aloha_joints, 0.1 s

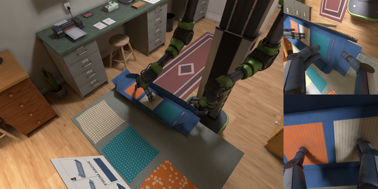R joints -4 8 70 -40 -80 -83, 504 -264 16, 1 1 -100, -8 100 1, 126, tips 0 -75 145, 12 74 147, -12 74 147. L joints -12 -9 101 -4 -94 -65, 416 86 87, 15 -56 -81, -19 79 -58, 52, tips 0 35 145, 12 -34 147, -12 -34 147. Torso joints 788. Base. Camera 1009 341 950, -41 -50 -77, -72 69 -7
[-0.202, -0.153, 1.764, -0.073, -1.640, -1.126, 0.41, 0.000, 0.035, 0.145, 0.012, -0.034, 0.147, -0.012, -0.034, 0.147, -0.062, 0.142, 1.229, -0.704, -1.402, -1.452, 1.00, 0.000, -0.075, 0.145, 0.012, 0.074, 0.147, -0.012, 0.074, 0.147, 0.788, 0.000, 0.000, 0.000]

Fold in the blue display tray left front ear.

[-0.266, -0.267, 1.853, -0.059, -1.622, -0.965, 0.42, 0.000, 0.035, 0.146, 0.012, -0.035, 0.147, -0.012, -0.035, 0.147, -0.065, 0.149, 1.196, -0.710, -1.386, -1.433, 0.93, 0.000, -0.067, 0.148, 0.012, 0.066, 0.150, -0.012, 0.067, 0.149, 0.787, 0.000, 0.000, 0.000]
